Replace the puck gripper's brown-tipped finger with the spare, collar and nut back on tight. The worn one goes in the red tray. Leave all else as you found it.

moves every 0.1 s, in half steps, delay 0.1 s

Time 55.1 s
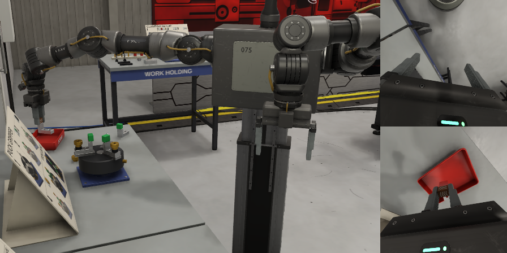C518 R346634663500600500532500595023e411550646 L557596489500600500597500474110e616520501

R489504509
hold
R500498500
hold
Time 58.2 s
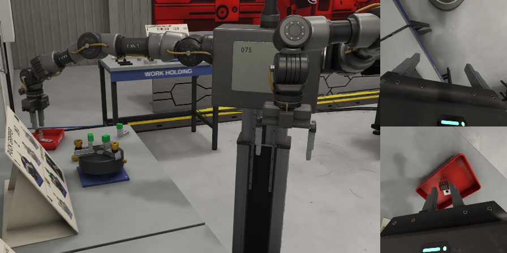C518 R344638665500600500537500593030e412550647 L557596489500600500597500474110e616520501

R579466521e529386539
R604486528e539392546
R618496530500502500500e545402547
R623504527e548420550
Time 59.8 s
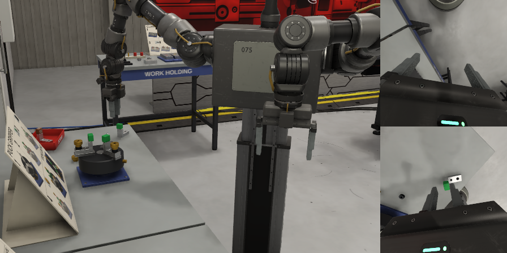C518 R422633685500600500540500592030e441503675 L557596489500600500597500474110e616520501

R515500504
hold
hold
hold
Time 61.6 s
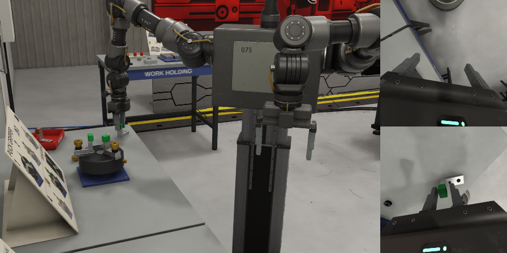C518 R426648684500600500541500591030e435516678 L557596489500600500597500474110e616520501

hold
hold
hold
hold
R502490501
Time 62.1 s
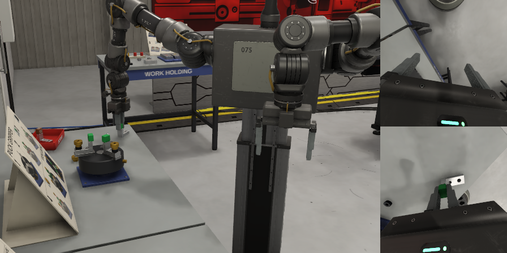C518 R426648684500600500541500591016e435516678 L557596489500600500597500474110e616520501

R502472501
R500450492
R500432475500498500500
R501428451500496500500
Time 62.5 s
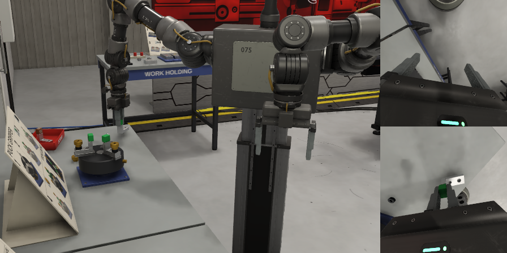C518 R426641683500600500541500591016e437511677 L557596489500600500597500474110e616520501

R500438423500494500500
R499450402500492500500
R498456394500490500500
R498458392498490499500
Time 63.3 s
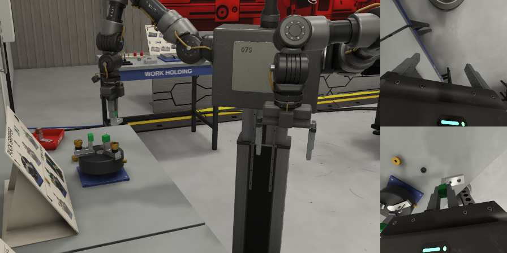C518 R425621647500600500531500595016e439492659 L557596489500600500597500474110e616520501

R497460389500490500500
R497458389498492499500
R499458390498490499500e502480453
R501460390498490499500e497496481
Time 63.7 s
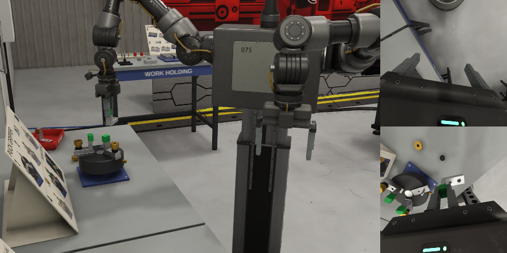C518 R425614625500600501525499597016e439486646 L557596489500600500597500474110e616520501

R500460394500490500500e487514501
R498468402498492499500e480520497
R498480415500492500500e478514473
R500502432e474516458
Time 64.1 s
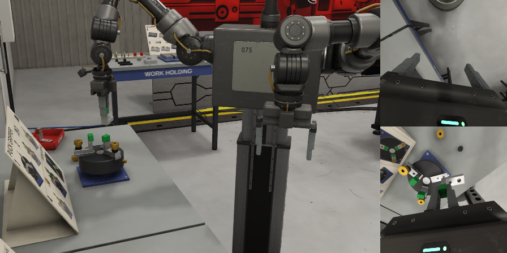C518 R425607606500600500519500598016e437487643 L557596489500600500597500474110e616520501

R501524451500496500500e470524459
R500536471e467530470
R499536489e474528483
R501524498
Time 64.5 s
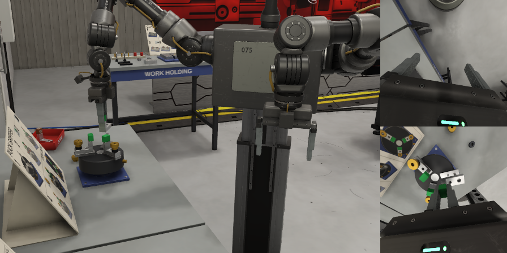C518 R425611597500600501516499599016e432491635 L557596489500600500597500474110e616520501

hold
R502500501
hold
hold
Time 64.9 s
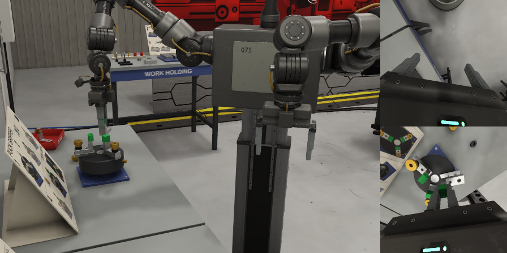C518 R425613597500600500516500599016e430494634 L557596489500600500597500474110e616520501

R501502498
R501506498
R501514498
R502522501
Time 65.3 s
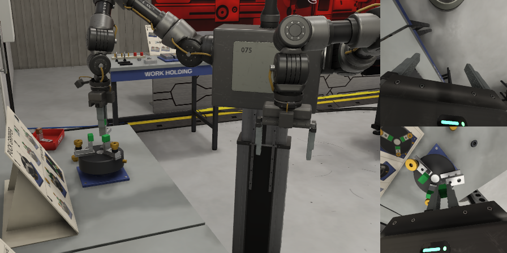C518 R425614596500600500516500599016e429494634 L557596489500600500597500474110e616520501

R502528501
R500530500
R500530500
R500528500
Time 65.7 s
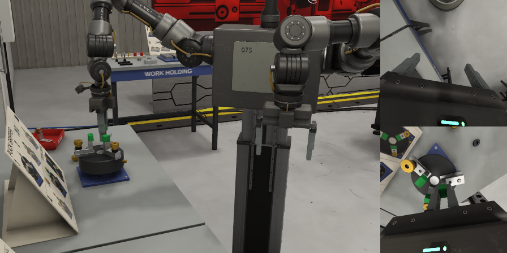C518 R425620597500600500516500599016e426498633 L557596489500600500597500474110e616520501

R500524500
R500518500
hold
hold
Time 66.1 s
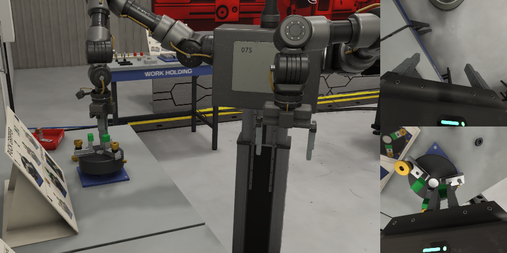C518 R425624597500600500516500599016e423503632 L557596489500600500597500474110e616520501

R500502500500500500517
hold
hold
hold
hold
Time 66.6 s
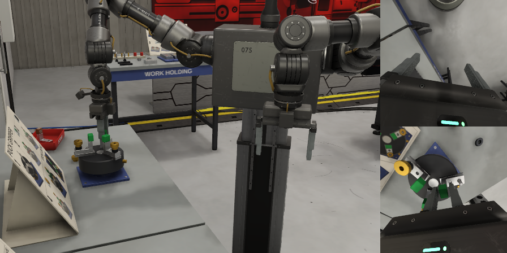C518 R425624597500600500516500599033e423503632 L557596489500600500597500474110e616520501

hold
R502496501
R500482500
R500462500
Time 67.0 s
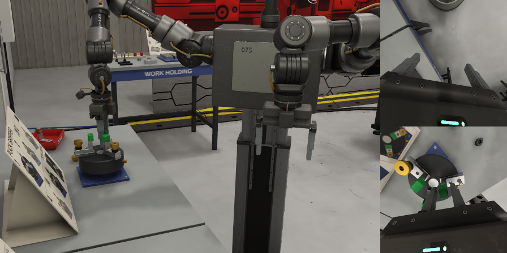C518 R425624597500600500516500599033e423503632 L557596489500600500597500474110e616520501

R499440502
R500428506500498500500
R497436518e545446527
R492458531500498500500e535462530
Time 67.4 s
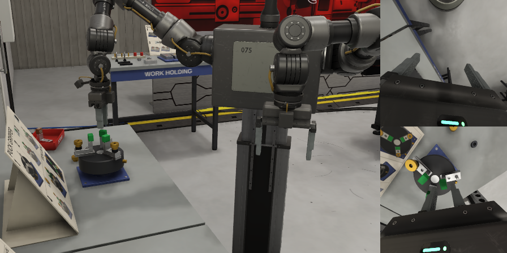C518 R425612597500600500516500599033e429495635 L557596489500600500597500474110e616520501

R484492543500496500500
R479524556500494500500
R475554568501494498500
R474572574500492500500
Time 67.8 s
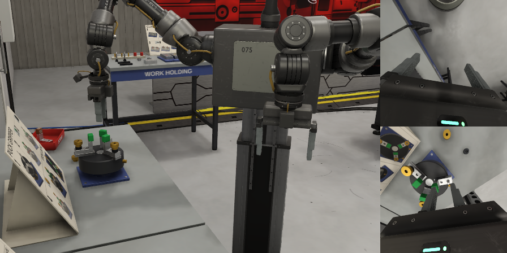C518 R422612606500600500513500599033e433491641 L557596489500600500597500474110e616520501

R473580578500492500500
R475582578500492500500
R475580578500494500500
R476578574501494502500
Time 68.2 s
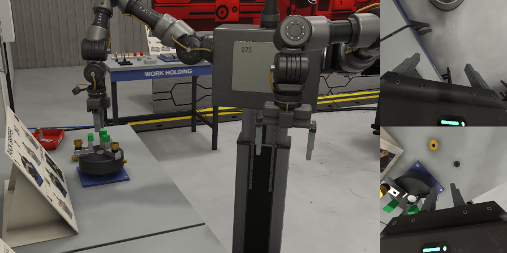C518 R416628621501600500508500600033e427502649 L557596489500600500597500474110e616520501

R478570565501494502500
R484562552
R490550530500496500500
R496540515
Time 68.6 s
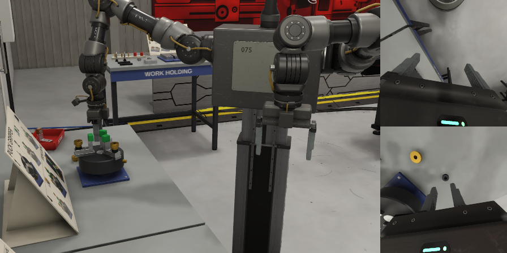C518 R413640632500600500505500600033e423512653 L557596489500600500597500474110e616520501

R498526506
R499514502
hold
hold
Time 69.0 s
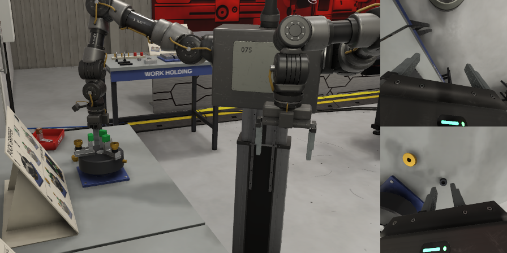C518 R412646634500600500503500600033e420517653 L557596489500600500597500474110e616520501

hold
R500506500
R500518500
R500536500
R500548500
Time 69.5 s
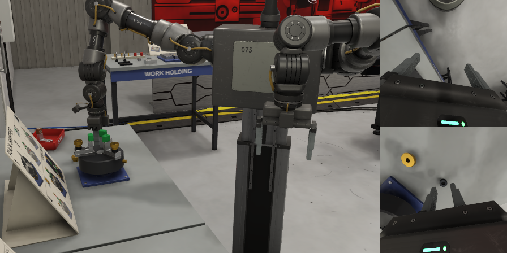C518 R412647634500600500504500600033e420518653 L557596489500600500597500474110e616520501

R500546500
R500534500
R500518500
hold
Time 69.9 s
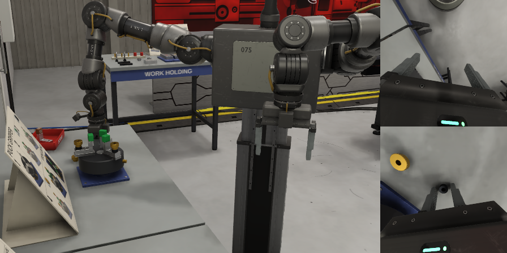C518 R412656634501600500504500600033e417526652 L557596489500600500597500474110e616520501

hold
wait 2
R500500500500500500467
hold
hold
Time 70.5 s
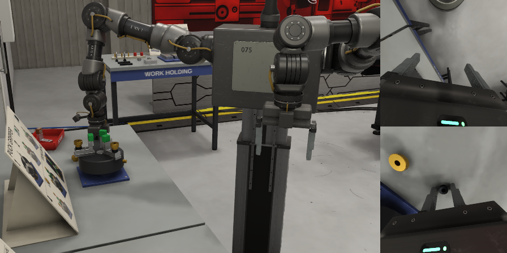C518 R412657634500600500504500600033e416527652 L557596489500600500597500474110e616520501

hold
hold
hold
R500490500
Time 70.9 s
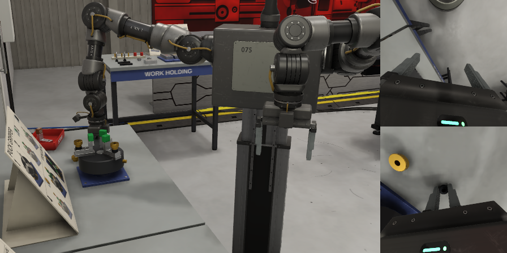C518 R412657634500600500504500600020e416527652 L557596489500600500597500474110e616520501

R500470500
R503444497500496500500
R506420491500488500500
R514404479500474500500
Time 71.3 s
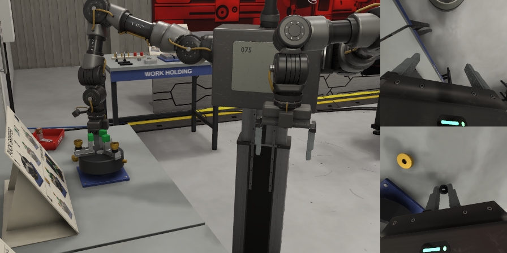C518 R412650634500600500502500600020e418522652 L557596489500600500597500474110e616520501

R522396465500454500500
R531400446500432500500
R537410431500414500500
R541422424501406498500
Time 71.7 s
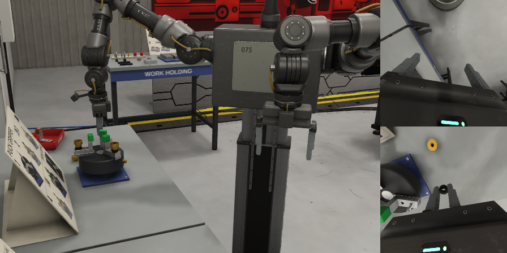C518 R416630626499600500468500595020e425506651 L557596489500600500597500474110e616520501

R541428426501408498500e526446464
R536440435501418498500e522454465
R531458448498432499500e516470471
R523486461498450499500
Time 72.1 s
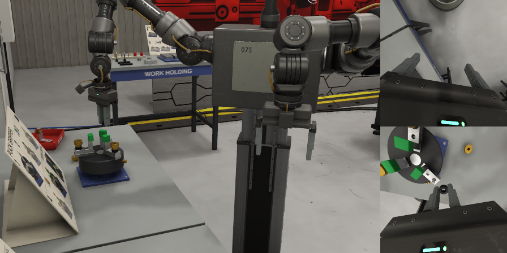C518 R424617612500600501420499560020e431495645 L557596489500600500597500474110e616520501

R516516473498466499500
R509534484500480500500
R502538494
R501526498500498500500
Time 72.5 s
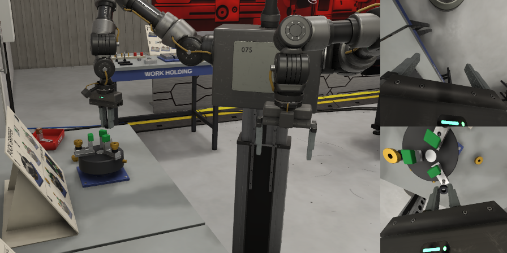C518 R427619608500600500409500542020e428496641 L557596489500600500597500474110e616520501

hold
hold
hold
R500500500
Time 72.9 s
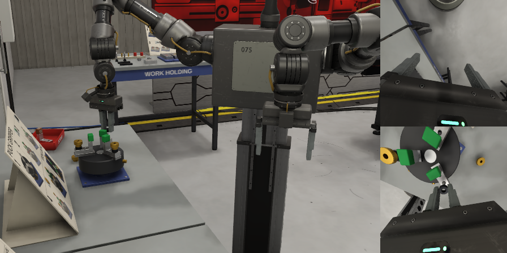C518 R427622607500600500409500541020e426500640 L557596489500600500597500474110e616520501

hold
hold
R498500499
hold
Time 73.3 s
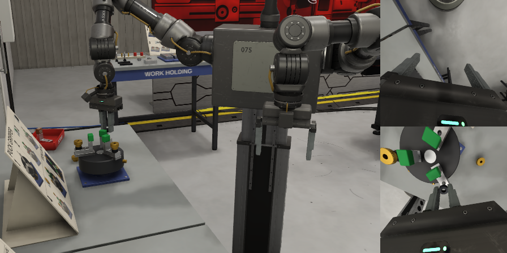C518 R427623607500600500409500541020e426500640 L557596489500600500597500474110e616520501

hold
R500500500
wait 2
R500502500
R501504498
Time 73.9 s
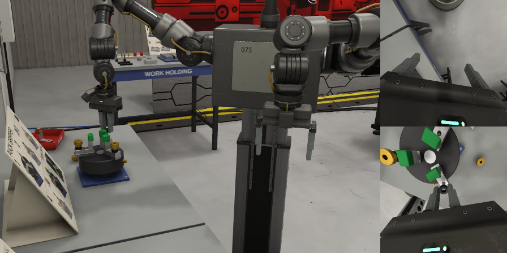C518 R426623607500600500409500541020e426500640 L557596489500600500597500474110e616520501

R499512498
R500520500
R500526500
R500528500
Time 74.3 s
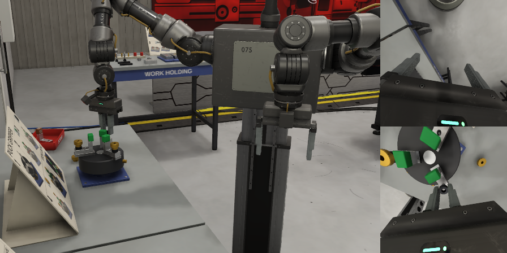C518 R426625607500600500409500541020e424502640 L557596489500600500597500474110e616520501

R500522500
R500516500
R502508501
hold
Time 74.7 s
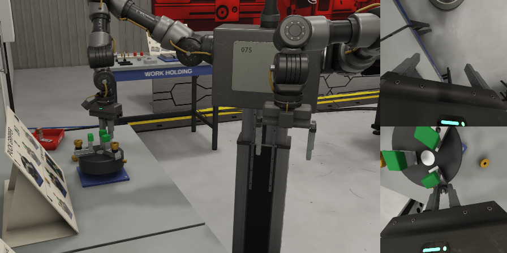C518 R426629607500600500409500541020e422506639 L557596489500600500597500474110e616520501

hold
R500502500
hold
R500502500500500500513
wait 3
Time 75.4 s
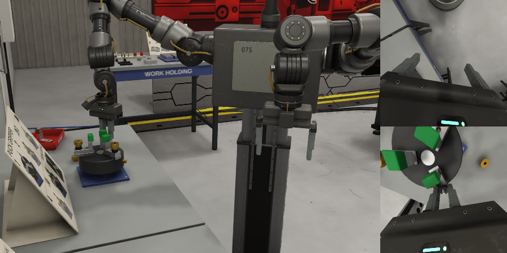C518 R426629607500600500409500541020e422507639 L557596489500600500597500474110e616520501

hold
hold
R502488501
R500470500
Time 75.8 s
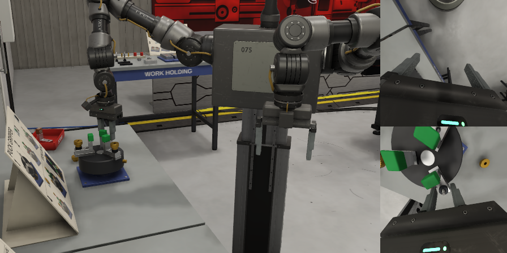C518 R426630607500600500409500541033e421507639 L557596489500600500597500474110e616520501

R495450503500498500500
R488438505500496500500
R475448510500490500500
R458474516500486500500
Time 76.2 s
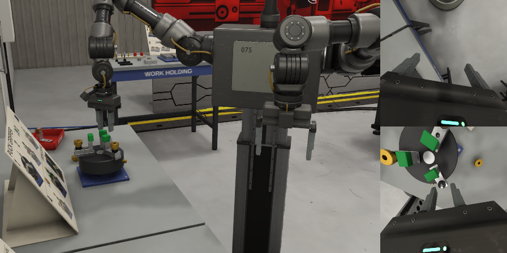C518 R425620608499600500408500540033e426499641 L557596489500600500597500474110e616520501

R442514522501480498500
R427548526501476498500e474540503
R417572529500474500500e461560498
R413580530499474502500
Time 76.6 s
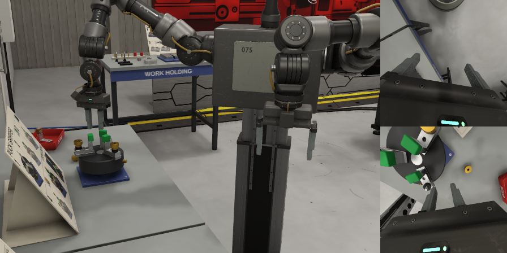C518 R413624612501600500404501527033e427500643 L557596489500600500597500474110e616520501

R419576530499474502500
R429568526500476500500
R442556522500480500500
R457544515499486502500
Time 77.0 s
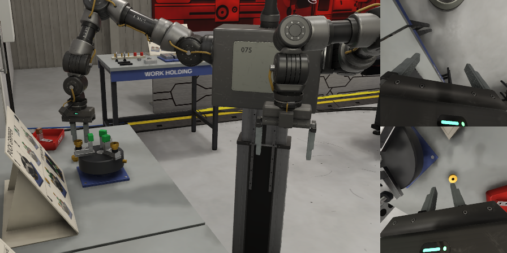C518 R399637617501600500401501512033e419513643 L557596489500600500597500474110e616520501

R470528511499490502500
R484516506
R493506502
hold
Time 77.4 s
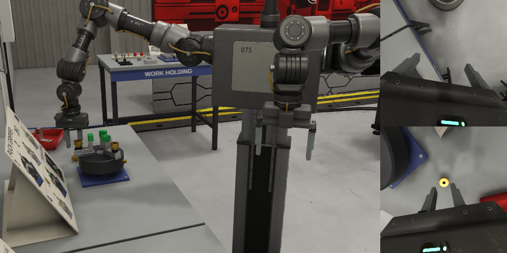C518 R393643619501600500400501504033e416520643 L557596489500600500597500474110e616520501

hold
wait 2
R500500500500498500500
R502498501
hold
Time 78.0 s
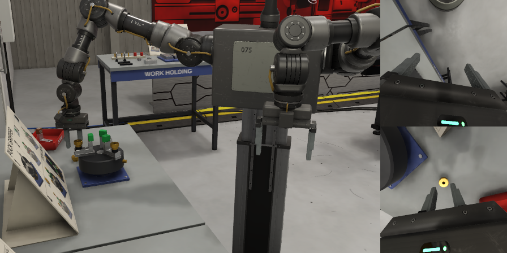C518 R392644619500600500400500504033e416520642 L557596489500600500597500474110e616520501

hold
hold
R502508501
R501518502
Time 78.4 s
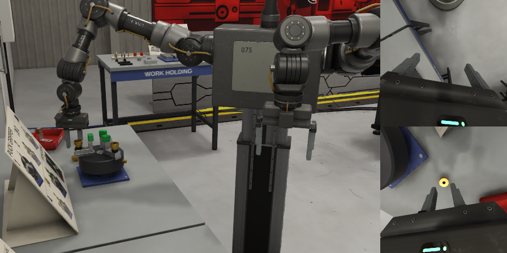C518 R392643619500600500400500503033e416520642 L557596489500600500597500474110e616520501

R501536502
R501548502
R500548500
R500538500
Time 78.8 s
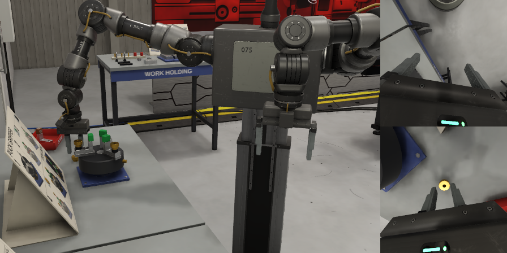C518 R393649619500600500400500503033e415525643 L557596489500600500597500474110e616520501

R500520500
hold
hold
hold
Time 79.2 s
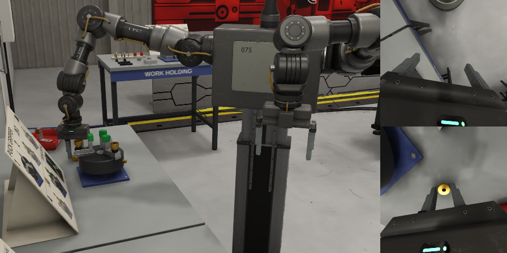C518 R393655619500600500400500503033e413530643 L557596489500600500597500474110e616520501

hold
R500500500500500500467
hold
hold
hold
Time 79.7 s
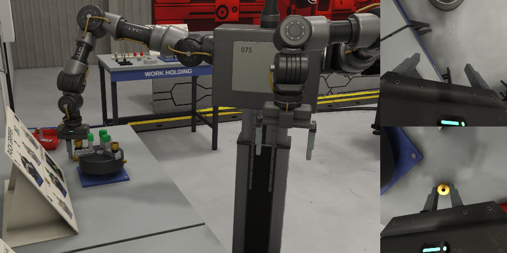C518 R393654619500600500400500503027e413530643 L557596489500600500597500474110e616520501

R502488501
R502470499
R507442496500492500500
R519418493502478501500
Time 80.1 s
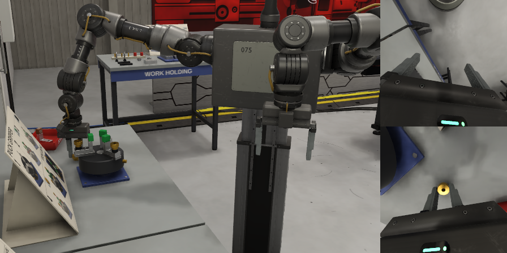C518 R393652619500600500400500503027e414528643 L557596489500600500597500474110e616520501

R539406486500454500500
R563408480500428500500
R580414474500408500500
R587414470501400498500
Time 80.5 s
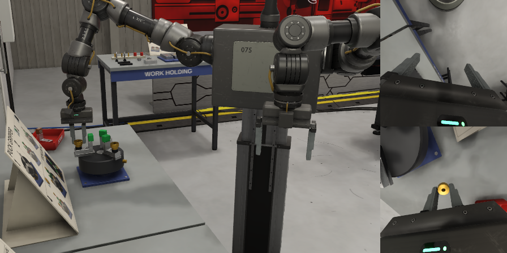C518 R398638617500600500401500483027e420511641 L557596489500600500597500474110e616520501

R583418469501400498500
R581422470501404498500
R573434474501414498500
R562450477501428498500
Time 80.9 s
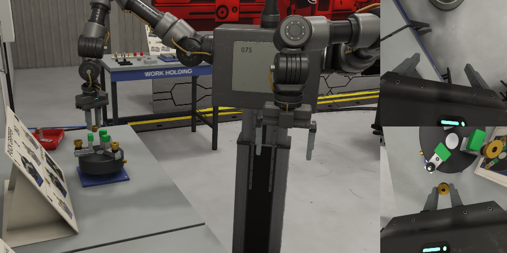C518 R416620611499600500439500421027e429495638 L557596489500600500597500474110e616520501

R546478483501444498500e512488509
R530510487498462499500e486520515
R519532493498478499500e471536509
R507538498
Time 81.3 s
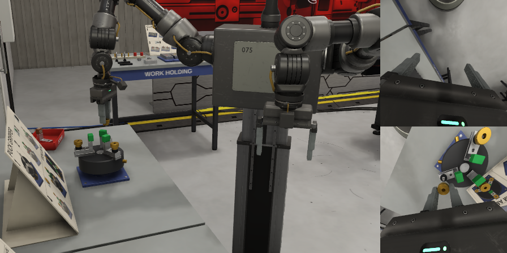C518 R426615608500600500475500403027e432491638 L557596489500600500597500474110e616520501

R502528501
R502512501500500500500
hold
hold
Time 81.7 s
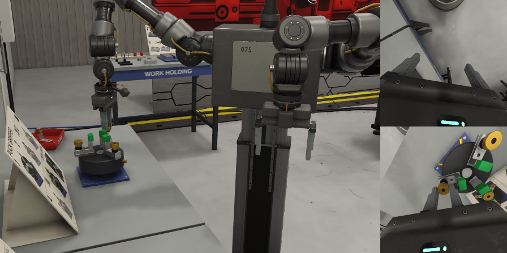C518 R426620607500600500479500402027e428496638 L557596489500600500596500474110e616520501

hold
R496502499
R495506497
R497510497
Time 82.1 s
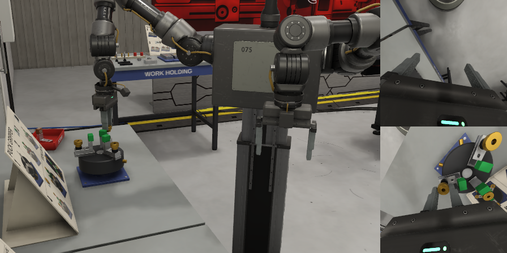C518 R426620607500600500479500402027e428496638 L557596489500600500597500474110e616520501

R500514500
R500516500
R499514502500508500500
R500508500500548500500
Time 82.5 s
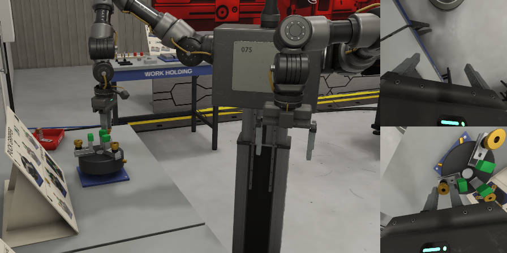C518 R426623607500600500479500402027e426498638 L557596489500600500597500474110e616520501

R500502500500596500500
R500502500500626500500e501498490
R499502498500634500500
R499502498500634500500
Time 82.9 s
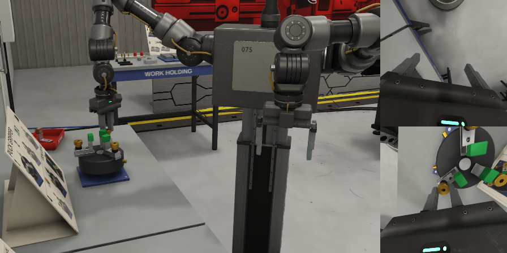C518 R426624607500600500434500425027e426499637 L557596489500600500597500474110e616520501

R499502498500636500500
R499502498500636500500e501498490
R497502497500634500500
R497502497500634500500
